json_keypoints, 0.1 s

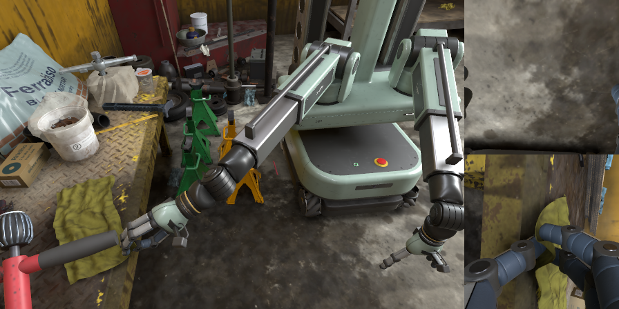R 586 -773 465, 31 -86 -41, 15 -38 91, 0, tips 0 -3 145, 12 6 145, -12 6 147. L 566 -18 196, 0 0 -100, 0 -100 0, 126, tips 0 75 145, 12 -74 147, -12 -74 147. Camera 916 -546 1024, -73 3 -68, 8 100 -4
{"right": {"points": [548.5, -669.9, 514.0, 584.7, -769.2, 456.3, 587.6, -776.8, 474.6], "thumb": [0.0, -3.3, 145.1], "index": [11.5, 6.1, 144.6], "middle": [-11.5, 6.0, 147.3]}, "left": {"points": [566.3, -18.3, 315.7, 566.3, -91.2, 195.6, 566.3, 54.9, 195.8], "thumb": [0.0, 75.2, 145.4], "index": [11.5, -74.1, 146.5], "middle": [-11.5, -74.1, 146.5]}}

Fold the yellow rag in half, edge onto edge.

{"right": {"points": [538.1, -673.6, 547.1, 576.6, -773.0, 491.1, 575.3, -781.7, 509.1], "thumb": [0.0, 16.9, 133.0], "index": [11.5, -5.1, 139.6], "middle": [-11.5, -13.2, 137.7]}}
